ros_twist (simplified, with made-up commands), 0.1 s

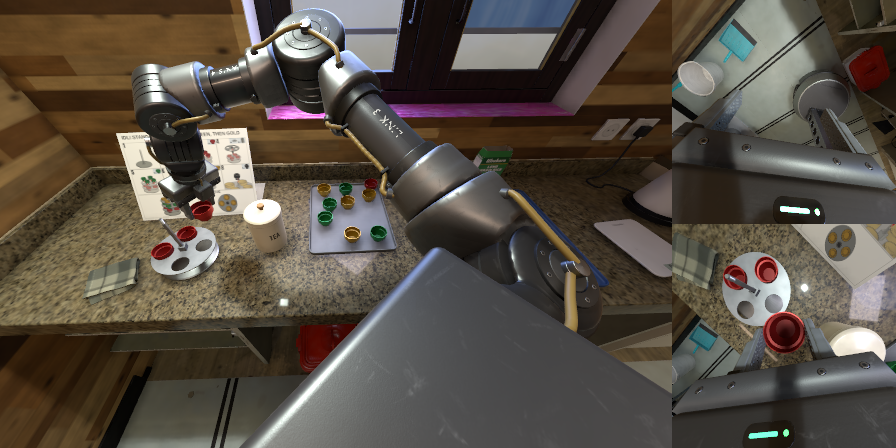R 657 -89 210, 33 10 -94, 29 -96 0, 53. L 338 459 241, 0 0 -100, 0 -100 0, 110. Base. Head -43 47. Camera 109 -54 601, 50 -47 -73, -68 -73 0

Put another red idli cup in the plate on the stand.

right_twist: {linear: {x: 0.081, y: 0.080, z: -0.191}, angular: {x: -0.01, y: 0.01, z: 0.05}}
right_gripper: {position: 0.043}
left_twist: {linear: {x: 0.000, y: 0.000, z: 0.000}, angular: {x: 0.00, y: 0.00, z: 0.00}}
left_gripper: {position: 0.110}
cmd_vel: {linear: {x: 0.000, y: 0.000}, angular: {z: 0.00}}
head: {pan: 0.00, tilt: 0.00}
